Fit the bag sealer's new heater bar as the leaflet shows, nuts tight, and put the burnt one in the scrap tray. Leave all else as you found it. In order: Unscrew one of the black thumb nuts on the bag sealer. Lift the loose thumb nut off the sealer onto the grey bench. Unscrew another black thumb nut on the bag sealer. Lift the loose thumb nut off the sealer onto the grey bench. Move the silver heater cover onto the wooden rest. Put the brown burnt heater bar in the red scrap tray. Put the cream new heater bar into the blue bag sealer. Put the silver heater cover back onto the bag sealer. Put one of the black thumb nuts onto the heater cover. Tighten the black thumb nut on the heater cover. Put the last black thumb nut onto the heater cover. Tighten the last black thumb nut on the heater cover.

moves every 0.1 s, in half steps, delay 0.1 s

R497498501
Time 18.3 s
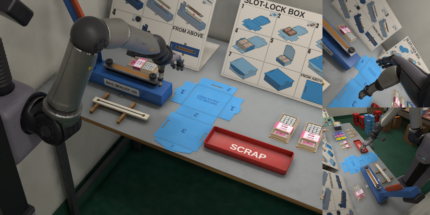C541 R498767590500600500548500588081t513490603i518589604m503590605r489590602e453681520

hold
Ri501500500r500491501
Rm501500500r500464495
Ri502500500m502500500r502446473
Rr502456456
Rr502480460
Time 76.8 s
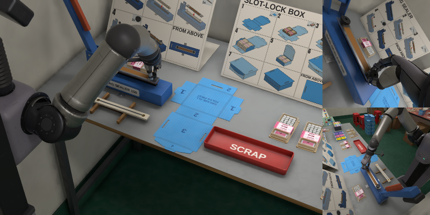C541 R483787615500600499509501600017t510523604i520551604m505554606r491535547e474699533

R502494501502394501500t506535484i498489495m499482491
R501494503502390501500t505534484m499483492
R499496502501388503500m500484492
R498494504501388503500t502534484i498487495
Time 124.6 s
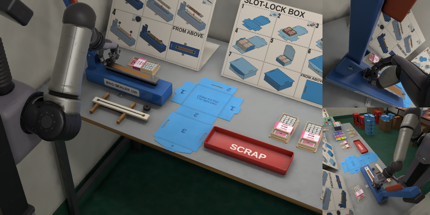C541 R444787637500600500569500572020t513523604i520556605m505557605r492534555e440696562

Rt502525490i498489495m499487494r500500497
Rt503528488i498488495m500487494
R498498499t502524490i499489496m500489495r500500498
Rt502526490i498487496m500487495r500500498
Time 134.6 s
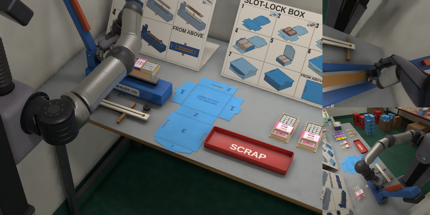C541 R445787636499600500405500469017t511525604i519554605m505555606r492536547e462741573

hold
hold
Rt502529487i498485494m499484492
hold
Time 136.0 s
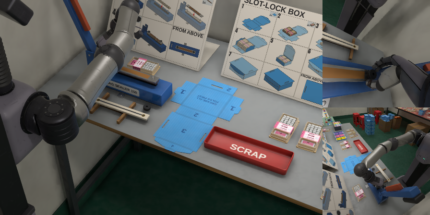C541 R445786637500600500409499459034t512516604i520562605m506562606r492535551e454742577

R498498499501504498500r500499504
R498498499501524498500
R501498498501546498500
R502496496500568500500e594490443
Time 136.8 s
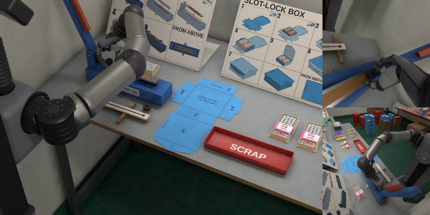C541 R445786637500600500400500510034t512516604i520562605m506563606r492534555e471739566

R498498499502606501500
R498500499502610501500e538446434
R498500499502612501500
R496500500501610503500
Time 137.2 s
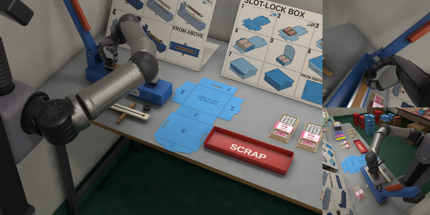C541 R445786637501600500424501565034t512516604i520562605m506563606r492534555e480732554

R493500501501608503500
R493500501501604503500
R494500499502602501500
R496498498502602501500
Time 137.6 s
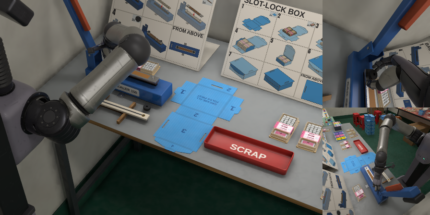C541 R444787637500600499482501598034t512516604i520562605m506563606r492534555e470708552

R501498498500602500500
R504496500500600500500
R504498502501596498500
R501498503503588499500e398492528
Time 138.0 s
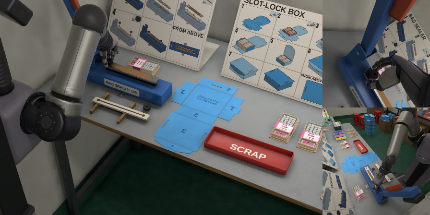C541 R444787637500600499531501595034t512516604i520562605m506563606r492534555e447695557

R497498501503578499500
R498498499500558500500
hold
R498500499
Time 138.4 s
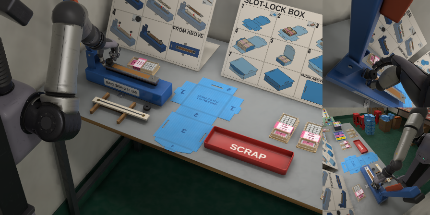C541 R445787637500600500567500574034t512516604i520562605m506563606r492534555e433694561

hold
hold
Rt500505500i500495500m500493499
Rt500512500i500489500m500488499
Rt500505500i500496500m500496499
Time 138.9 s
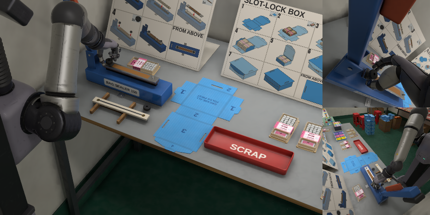C541 R445787637500600500569500572029t512518604i520559605m506559605r492534555e432695562

Rt501511498i500496499m499496499r500500499
Rt503523491i499491496m499490495r500500498
Rt505534483i498484494m499483492
Rr500500498
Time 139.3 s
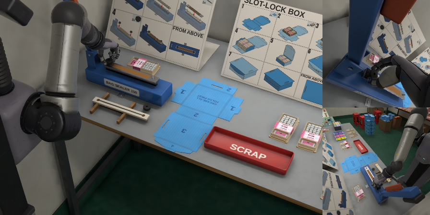C541 R444787637500600499569501572019t512524604i520555605m505556605r492534554e432695562

Rt504533484i497483494m499481492r500500498
R499498502501494498500r500500498
R500496500501474498500r500500498
R501496498500452500500t504534483m502483492r500500498
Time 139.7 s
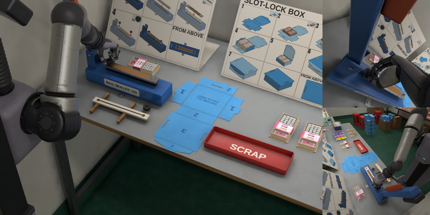C541 R444787637500600500569500573017t513525604i519554605m502554604r492534552e432695562

R501496498500432500500
R500498500500420500500t502534483r500500498e587502475
R498498499500410500500
R496500500499404502500
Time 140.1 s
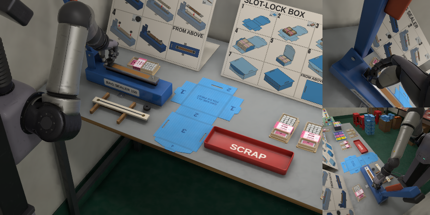C541 R445787637501600499541500591017t515524604i518554605m504554605r492534549e439694559

R496498500501400503500t500534483r500501499e691594454
R496498503502400501500
R497498501502398501500
R499498502500398500500
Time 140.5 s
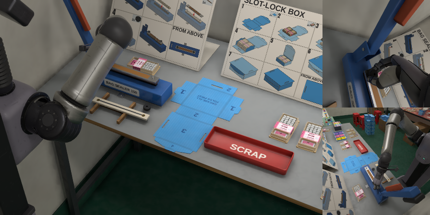C541 R444787637500600499487501599017t513524604i518554605m504554605r492535548e467706553

R499498502500392500500t502535482i499484494m500484492r500501499
R498498504501388503500
R497496501501386503500
R496496500501388503500
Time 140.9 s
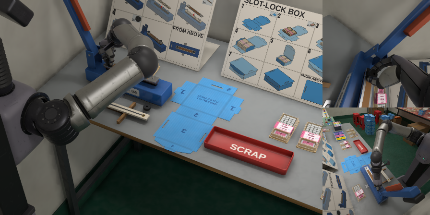C541 R445787637501600499434501575017t513524604i519554605m506554605r492536547e481727552

R496496500499390502500
R496496500499394502500e438544579
R494496499499398502500
R494496499499406502500
